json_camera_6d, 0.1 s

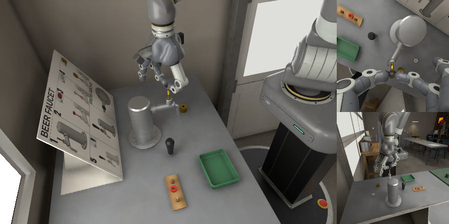R -2 -83 746, 6 71 70, -64 -52 57, 11, tips 0 -20 158, 30 94 176, 0 14 161, -30 96 176. Camera 678, -6 -71 -70
{"arm": {"position": [-0.002, -0.083, 0.746], "rotation": [-0.768, 0.481, -0.423, -0.638, -0.517, 0.570], "gripper": 0.011, "thumb": [0.000, -0.020, 0.158], "index": [0.030, 0.094, 0.176], "middle": [0.000, 0.014, 0.161], "ring": [-0.030, 0.096, 0.176]}}

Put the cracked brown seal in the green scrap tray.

{"arm": {"position": [-0.003, -0.084, 0.746], "rotation": [-0.768, 0.482, -0.422, -0.638, -0.517, 0.571], "gripper": 0.000, "thumb": [0.000, -0.014, 0.155], "index": [0.030, 0.095, 0.176], "middle": [0.000, 0.003, 0.155], "ring": [-0.030, 0.095, 0.177]}}
